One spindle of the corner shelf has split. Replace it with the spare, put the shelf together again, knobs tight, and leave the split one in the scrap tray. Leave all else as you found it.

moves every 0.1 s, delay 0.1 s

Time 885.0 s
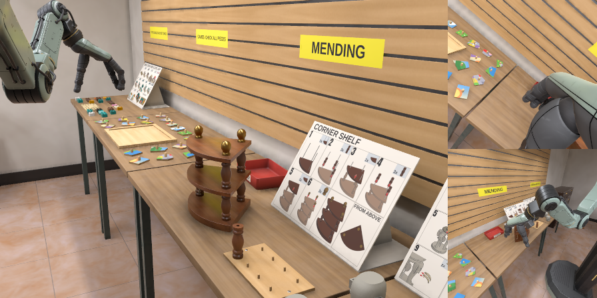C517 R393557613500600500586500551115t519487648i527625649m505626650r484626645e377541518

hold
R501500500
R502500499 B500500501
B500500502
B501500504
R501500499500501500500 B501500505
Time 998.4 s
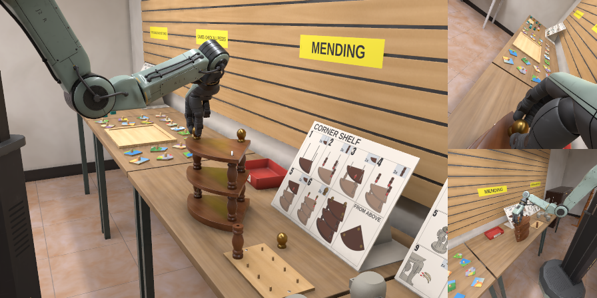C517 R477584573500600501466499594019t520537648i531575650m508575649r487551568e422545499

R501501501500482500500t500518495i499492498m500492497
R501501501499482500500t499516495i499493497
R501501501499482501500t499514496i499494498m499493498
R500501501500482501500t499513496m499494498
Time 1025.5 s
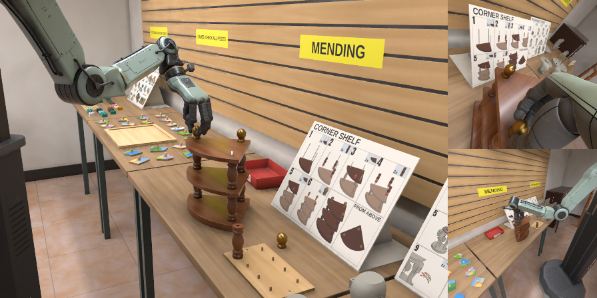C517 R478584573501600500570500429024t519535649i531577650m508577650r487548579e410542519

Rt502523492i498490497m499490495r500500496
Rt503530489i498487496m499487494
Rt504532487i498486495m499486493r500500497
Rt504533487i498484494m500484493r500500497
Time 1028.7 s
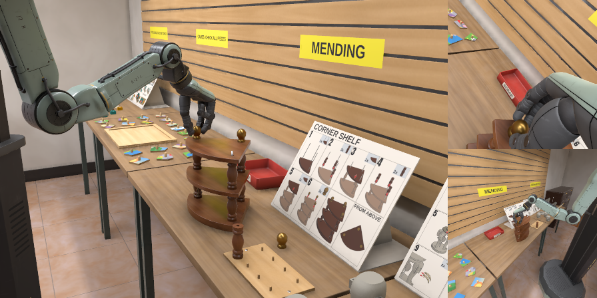C517 R477584573500600500567500575020t520536648i531574650m508575650r487552567e401553491

R501500500500482501500m500496498
R501500500500483501500t499509498i499496499
R501500500500482500500t499511497
R501500500500482500500t499513497i499495498m500495498
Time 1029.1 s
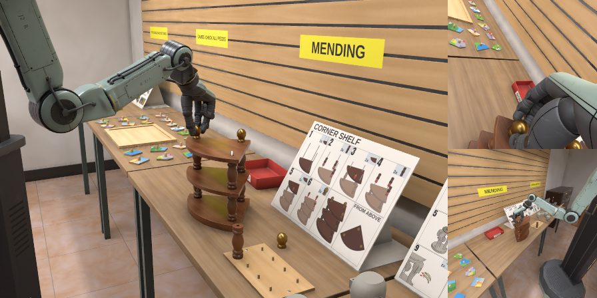C517 R477584573500600500544500590020t520536648i531574650m508575649r487552567e405552492

R501500500500482501500i499494498
R501500500500482501500m500494498
R501500500500482500500t500513496
R501500501500482500500
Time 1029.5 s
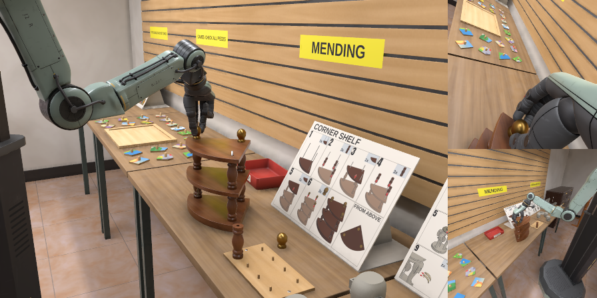C517 R477584573500600501517499599020t520536649i531574650m508575649r487552567e410550494

R501500501500482501500
R501500500500482501500
R501500500499482501500t499514496
R501500501499482500500t499515496i499493498m499493498
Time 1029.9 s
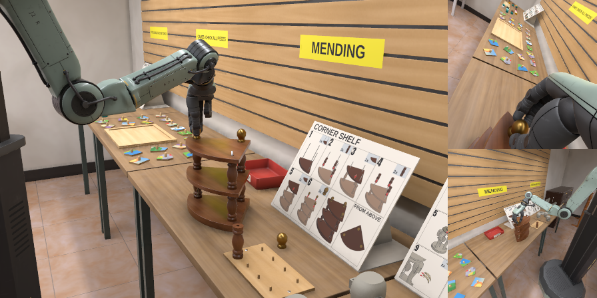C517 R477584573500600501489499599020t520536648i531574650m508575650r487552567e416548497

R501500500500482500500
R501501500500482501500
R501501501499482501500
R500500501499482500500t499513497m500494498
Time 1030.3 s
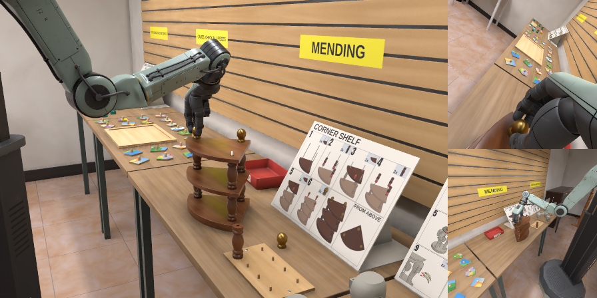C517 R477584573500600501462499593019t520536648i531574650m508575650r487552567e423544501

R500501500500482500500
R501501500500482501500t499512497i498494498m500495498
R501501500499482501500t499511497i498495498
R500501500499482500500t499509498m500496498
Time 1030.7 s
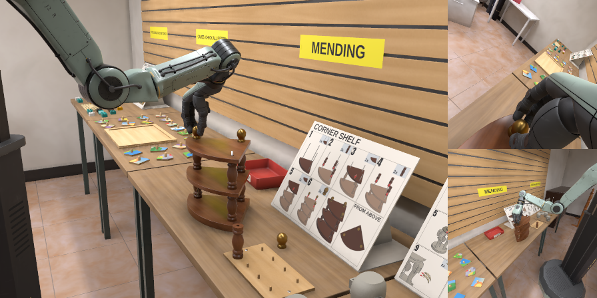C517 R478584573500600501438499579020t520536649i531574650m508575650r487552567e430540505

R500501500499482500500t499508498i499495499
R501500501499484501500t499510497m500495498
R500500501499488501500t499512497i499493498m500494498
R500501501499493500500
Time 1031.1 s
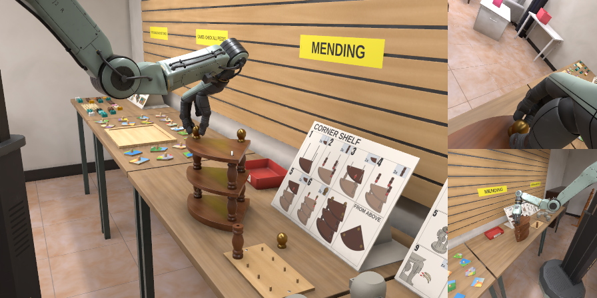C517 R478584573500600501420499560020t520536648i531575650m508575650r487552567e435535510

hold
hold
R500500501t499508498i499495499m500496499
Rt500503500i500499500m500499500
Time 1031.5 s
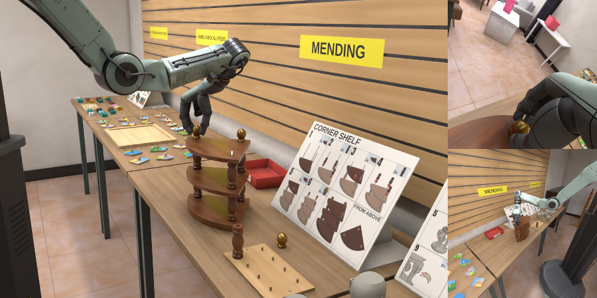C517 R478584573500600500416500554020t519536649i531575650m508575650r487552567e436534512

Rt500499500i500501500m500501500
R500500501500501500500
R499500501500508500500i500501500m500501500
R499500500500516500500t500500499i500501500m500501500
R500500500500525500500t500497500i500504500m500504500
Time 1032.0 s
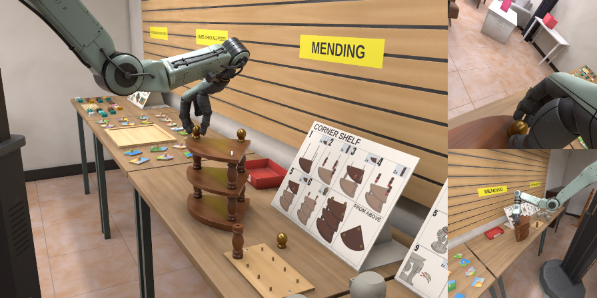C517 R478584573500600500419500559024t519534649i531576650m508576650r487552567e435535511

R499501500500533500500t500493500i500507500m500507500r500498504
R499501500500536500500t500490500i500510500m500510500r500499506
R499500499501536500500t500493500i500508500m500508500r500499506
R499500500501536499500r500499506
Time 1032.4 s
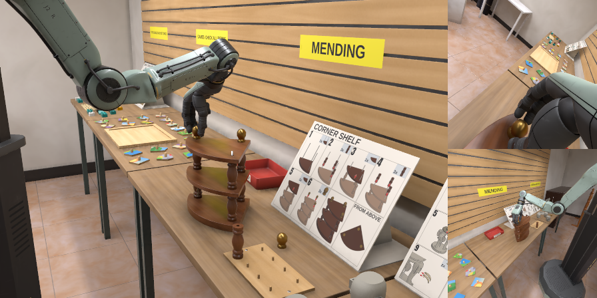C517 R477584573499600499454500589037t519527649i531583650m508583650r487551571e426543503

R500500500500536499500r500498505
R500500500500536500500r500498505
R499501500500535500500
R499501500500534499500
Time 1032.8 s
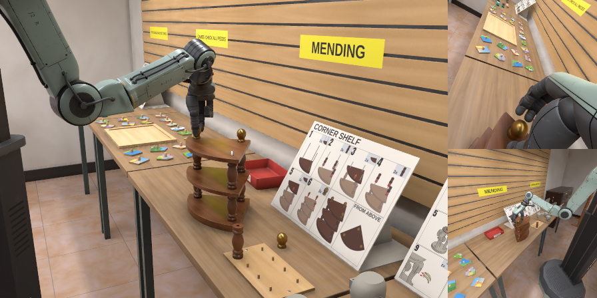C517 R478584573499600500509500600045t519524649i531588650m508588650r487549578e413549495

R500500500500533499500
R500500500500532499500
R500500500500532499500
R499500500499532499500
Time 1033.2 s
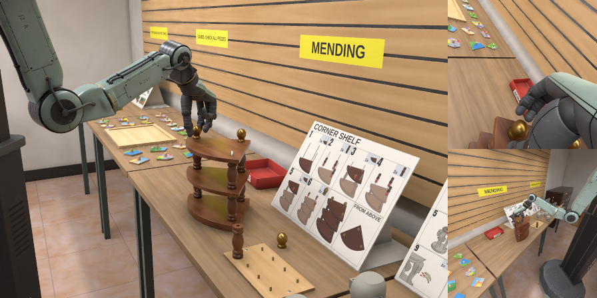C517 R478584573499600501557500582045t519524649i531588650m508588650r487548579e403552491

R499500500499531499500
R500501501500531499500
R500501501500532500500
R500500500499532500500
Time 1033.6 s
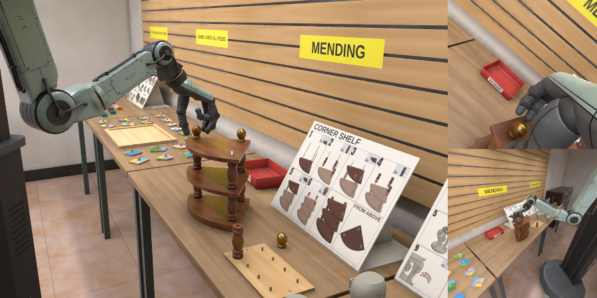C517 R478584573500600501589499546045t519524649i531588650m508588650r487548579e399553492

R500500500499534500500
R500500501499535500500
R500500501498536500500
R500500501499536501500
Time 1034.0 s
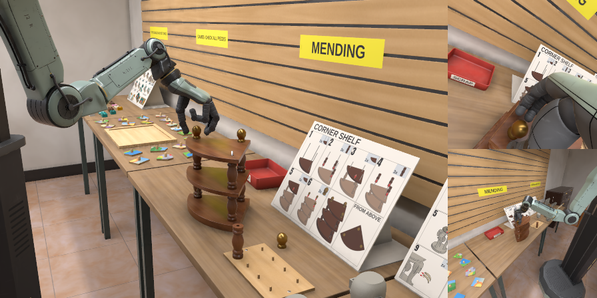C517 R478584573501600501600500495045t519524649i531588650m508588650r487548579e401551501

R500500501499536501500
R500500500498535501500
R499500500499528500500
R499500500499520500500
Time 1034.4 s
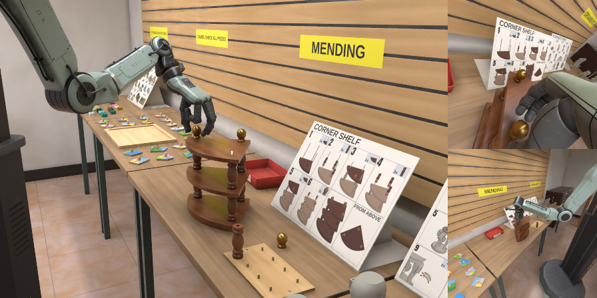C517 R478584573501600501582500443045t519524649i531588650m508588650r487548579e407545514

R499500500499511501500
R500499500
hold
hold
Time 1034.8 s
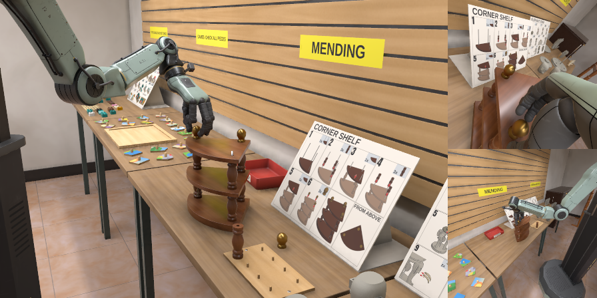C517 R478584574501600500570499428045t519524649i531588650m508588650r487548579e410542519

Rt500502500i500499500m500498500
Rt500505500i500495500m500495500
Rt500509500i500492500m500492500
Rt500511500i500490500m500490500
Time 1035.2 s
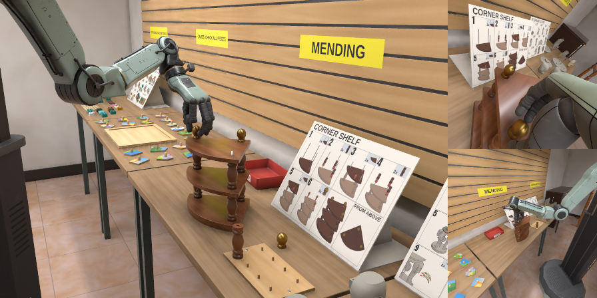C517 R478584573501600500570500429039t519527649i531585650m508585650r487548579e410542519

Rt500504499i500498499m500498499
Rt502520494i499490497m500490496r500500498
Rt500498500i500498500m500498500r500500501
Rt500496501m500498501r500500501
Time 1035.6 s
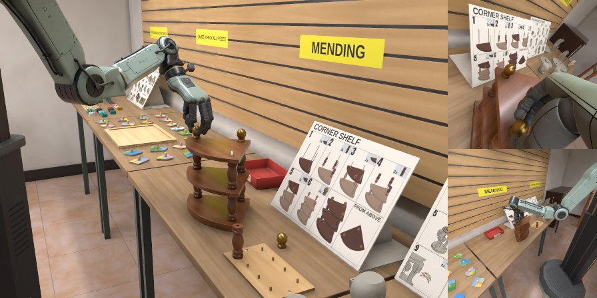C517 R478584574500600500570500429021t520537647i531576648m508576648r487548579e410542519

Rt501511497i499498500m500496499r500500499
Rt503532488i498488495m499487494r500500496
hold
Rt503527490i499490496r500500496
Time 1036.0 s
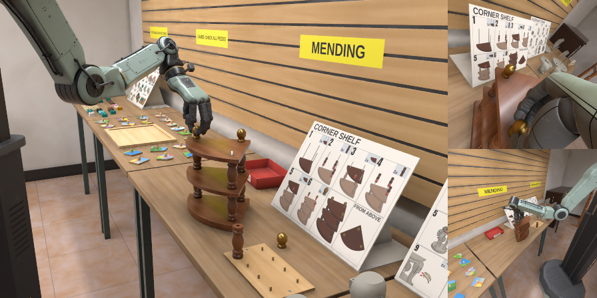C517 R478584574500600500570500429019t519537647i530575649m507575648r487548577e410542519

Rt504530488i498488496m500487494r500500497
Rt504533486i498486495m500485493r500500497
Rt504536485i498485495m500484493r500501497
R500499499500499500500r500501497
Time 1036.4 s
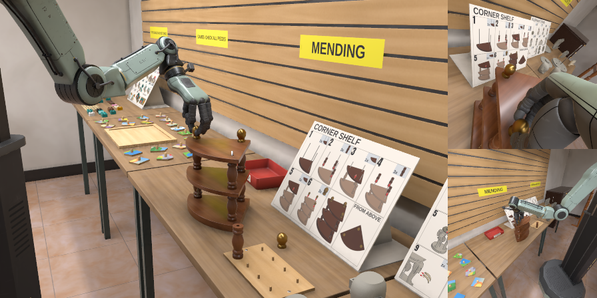C517 R477584574500600500570500429018t520538647i530575648m507575648r487548573e410542519

R501500499500496500500t504534486i498486495m500485493r500501497
R501500499500492500500t503530488i498487496m500486494r500501497
R501500499500488500500t503527489i498488496m500487494
R501500499500484500500t502525491i498490497m499488495r500501498
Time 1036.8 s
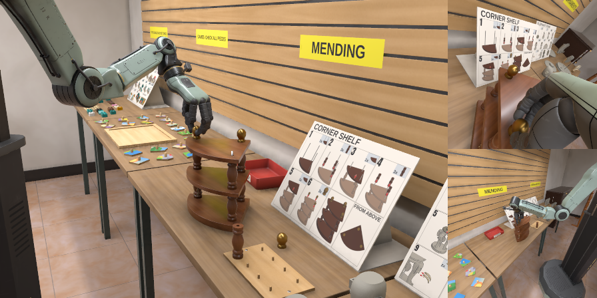C517 R477584574500600500576500435018t520538647i531575649m508575648r487550569e409543518

R501500499500482500500t501524491m499489495r500502499
R501500500500482500500t501523492i498491497m499490496
R501500499500482499500t501522492
R501500499501481499500
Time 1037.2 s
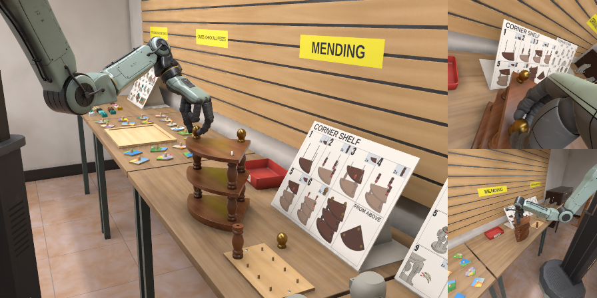C517 R477584574500600499591500458019t520538647i530575649m507575648r487552568e406546512

R501500499501481500500
R502499499500482500500t501525491i498490497m500489495
R502499499500482500500
R501499499500482500500t501526490i498489496
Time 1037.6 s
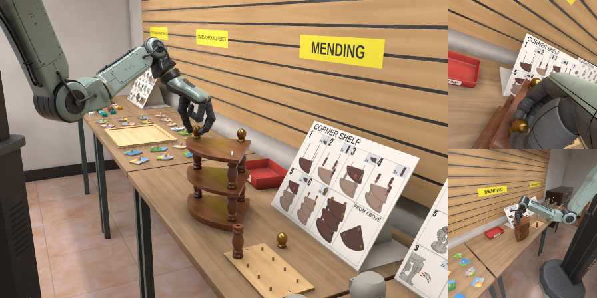C517 R477584573500600500599500485018t520538647i530576649m507575648r487552568e403549504

R501499499500482499500
R502499499501482499500
R502499499501481500500
R502499499500481500500t501528489i499488496m500488495
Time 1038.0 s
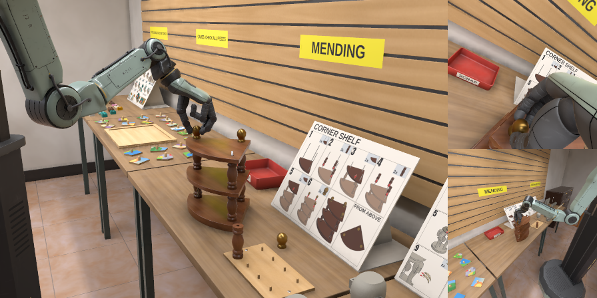C517 R477584573500600500599500513018t521538647i530576648m507575648r487552568e401551498

R502499499500482500500
R502500500501482500500t500528489
R502500500501482499500
R502500500501482499500
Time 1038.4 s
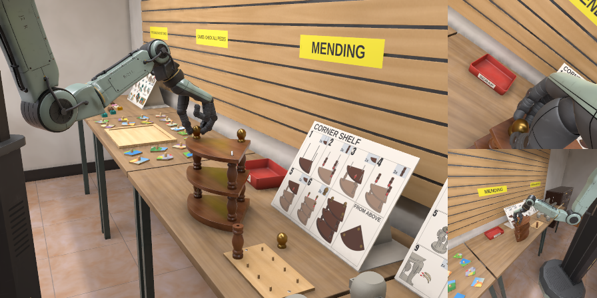C517 R477584573500600500592500540018t520538647i531575648m507575648r487552568e400552494

R502500500500482500500t500527490
R502500500500482500500
R502500500500482500500
R502500500501481500500
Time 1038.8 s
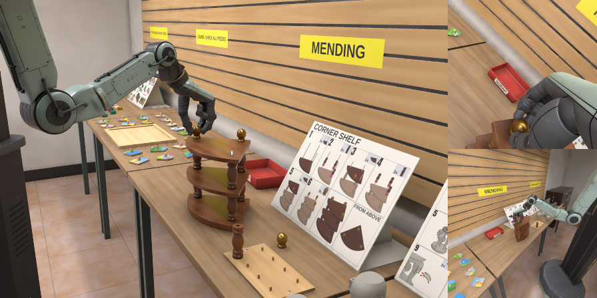C517 R477584573500600500577500563018t520538647i531575648m507575648r487552568e400553491

R502500500501481500500t500526490i498490496m500489495
R502500500500482500500
R502500500500482500500
R502500500500482500500t500527490i498489497
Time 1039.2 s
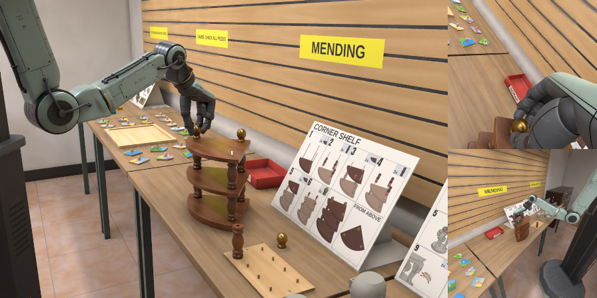C517 R477584573500600500557500582018t520538647i531575648m507575648r487552568e402552491

R502500501500482500500t500529488i498487496m500487494
R502500501501482500500t500532488i498484496m500484494
R502500501501482500500
R502500501500482500500
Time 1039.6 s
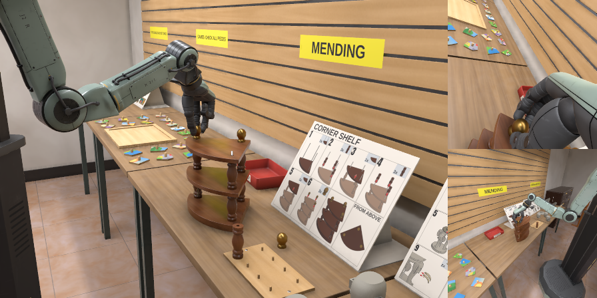C517 R477584573500600501532499595018t520538647i531575649m508575649r487552568e406551492

R501500501500481500500t500528490i497488496m500487495
R501500501500481500500t499523492i498491497m500490496
R501500501500482501500t498519494i498493498m500492497
R501500500500482501500t498516495i499495498m500493497
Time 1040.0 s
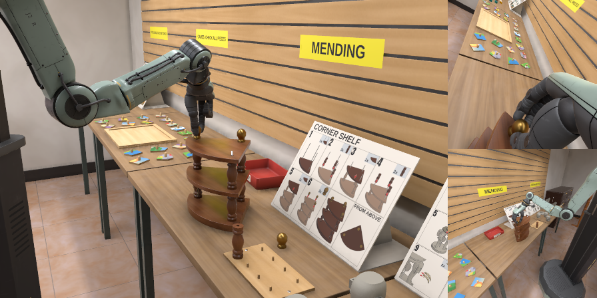C517 R477584573500600500504500600018t519538648i531575649m508575649r487552568e412550495

R501500500500482500500t499514496m500494498
R501501501500482500500t499513496m500493497
R501501501500482500500t500515496m500491497
R501500500500482500500t501519494i498493498m500490496
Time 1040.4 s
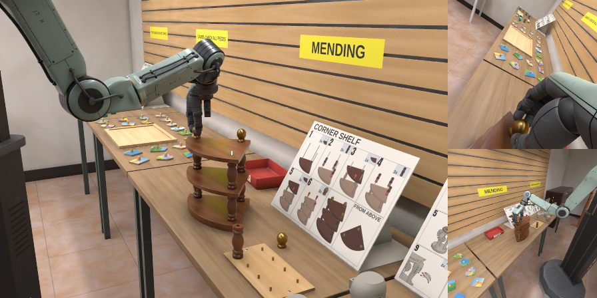C517 R478584573500600501477500597019t518537648i531575649m508576649r487552568e419547498

R501500500500482501500t501522493i498491498m500489496
R500501501500481501500t501521493
R500500501500481500500
R500500501499482500500t501519494i499492497
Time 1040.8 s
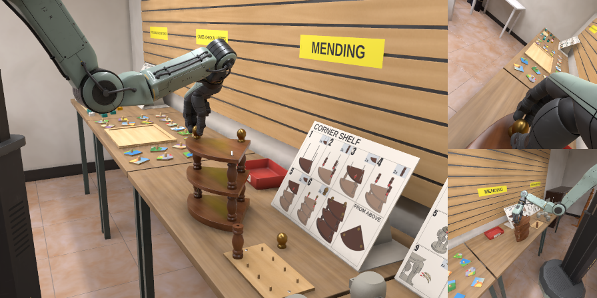C517 R478584573500600501450499587019t518538648i531575649m508576649r487552568e426543502

R500501500499482500500
R500500500500482500500t501517495i499493498m500491496
R500500500500482500500i498494498
R500500500500483500500t502517495
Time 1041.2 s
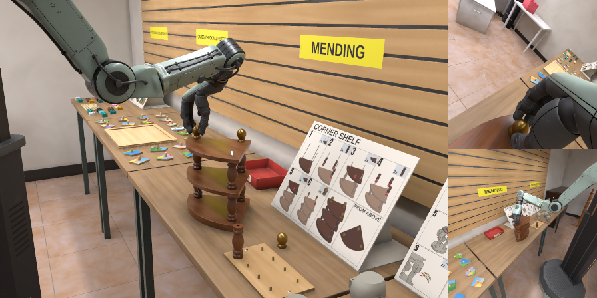C517 R478584573500600501428500570019t518538648i531575649m508576649r487552568e432538507

R500500501499486501500
R500500501499490501500
R500499501500495500500t502519494i499492498m499490496
R499498500t502520494
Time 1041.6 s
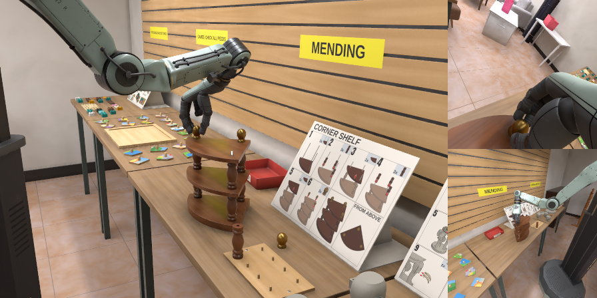C517 R478584573499600500416499555019t519538648i531575649m508576649r487552568e436534512

R499498500m499489496
Ri498491497
Rt501518494m500490496
hold
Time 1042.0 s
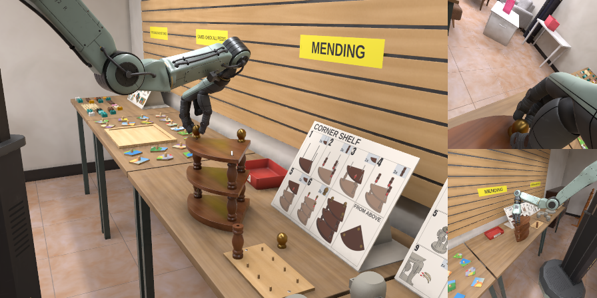C517 R478583573500600500416500554019t519538648i531575649m507575649r487552568e436534512

R500499500t501517495i499493498
R500497500m500491497
R500495500
R500493500i498493498
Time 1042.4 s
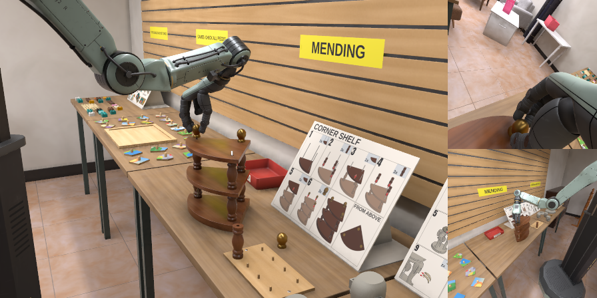C517 R478583573500600500416500554019t519538648i531575649m508576649r487552568e437534512

R500492500
R501493499500503500500t502515495m500491496
R502495498500508500500i499493498
R503494496500512500500t501515496
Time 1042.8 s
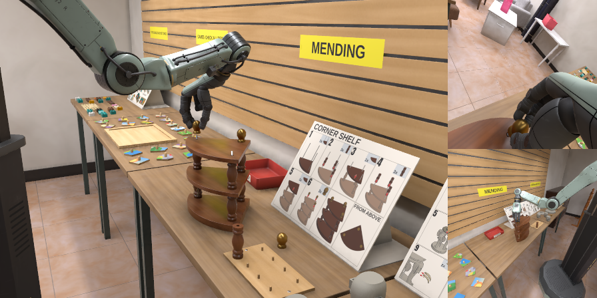C517 R478580573500600500418500557019t519538648i530575649m508576649r487552568e437534511

R503492494500515500500t501517495
R504491493500517500500t501519494i498492497m500490496
R505491493500517500500
R506492492500516500500t501518494
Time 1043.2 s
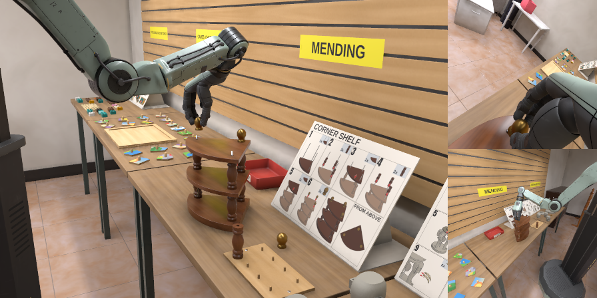C517 R480576570500600500434500575019t519538648i530575649m508575649r487552568e434537507

R508493488500516500500t502519494
R511495484500517500500t502520493i499491497
R514496480500517500500t502521493i499490497m500489495
R517497476500516500500
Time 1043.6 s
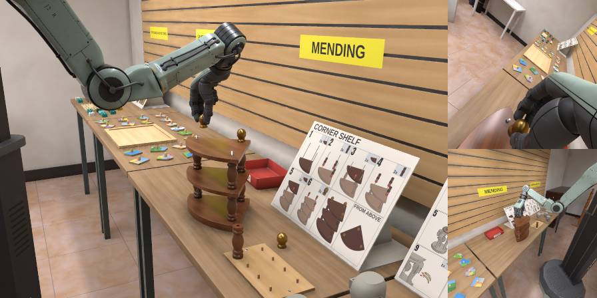C517 R484573564500600500456500590019t519538648i531575649m508575649r487552568e431541501

R519497475500516500500
R519498475500516500500
R519499474500516500500
R519499475499517500500
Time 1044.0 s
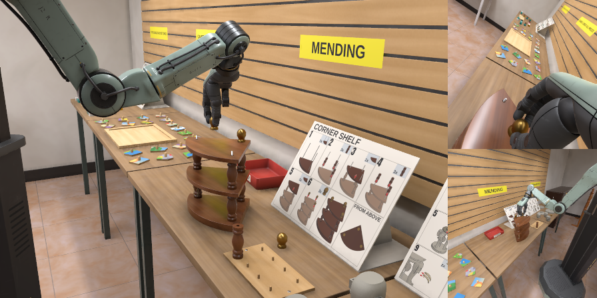C517 R493572553499600501480499598019t520538648i531575649m508575649r487552568e429543495

R519498476499517499500
R519498476500516499500
R519498476500516500500
R519498476499517500500
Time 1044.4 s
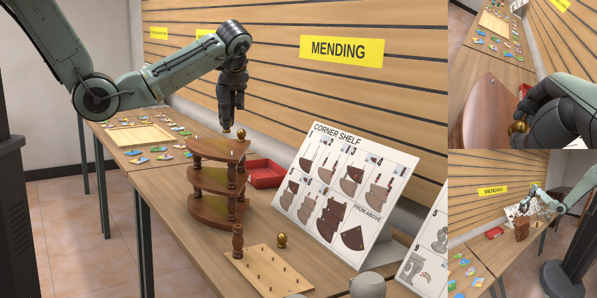C517 R502571542499600501506499600019t520538648i531575649m508575649r487552568e428545489

R519497476499517499500
R518497476500516499500
R517498475500516500500
R517499476500517500500
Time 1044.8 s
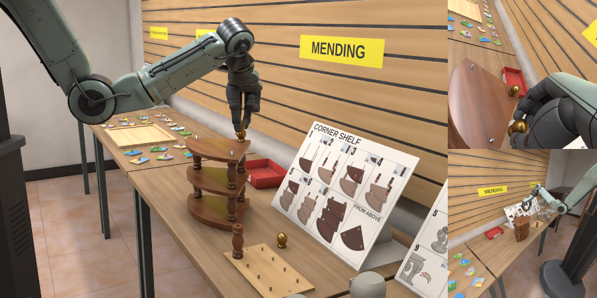C517 R510570532500600501531499595019t520538648i531575649m508575649r487552568e428545485

R518499475499517499500
R519500474499516499500
R520502474500516500500
R523507471500516500500
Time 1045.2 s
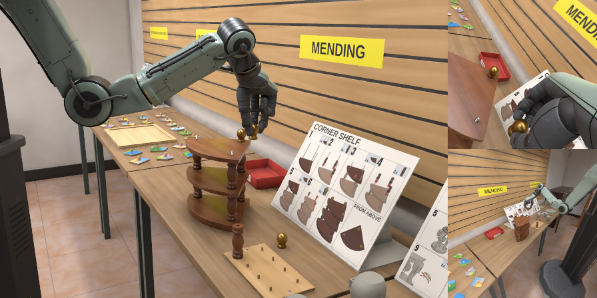C517 R519570520500600501554500584019t520538648i531575649m508575649r487552568e428546482

R526512469499515499500
R526515468499514499500
R526517468500514499500
R526519469500514499500
